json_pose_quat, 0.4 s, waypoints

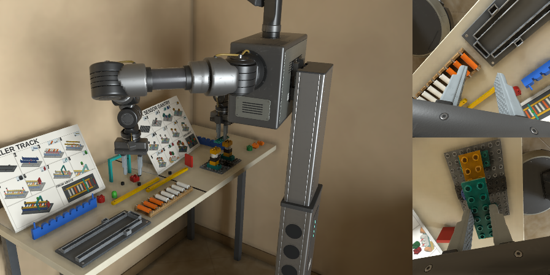R 343 -313 149, 0 0 -100, -99 15 0, 25. L 440 300 209, 0 0 -100, 92 39 0, 41. Base. Camera -340 1410 855, 38 -85 -36, -91 -41 2
{"right": {"position": [0.343, -0.313, 0.149], "rotation": [0.002, 0.653, -0.757, -0.001], "gripper": 0.025}, "left": {"position": [0.440, 0.300, 0.209], "rotation": [0.001, 0.553, 0.833, 0.002], "gripper": 0.041}, "base": [0.000, 0.000, 0.000]}

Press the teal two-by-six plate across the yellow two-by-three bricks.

{"right": {"position": [0.342, -0.313, 0.135], "rotation": [0.001, 0.650, -0.760, -0.001], "gripper": 0.001}, "left": {"position": [0.441, 0.300, 0.208]}}
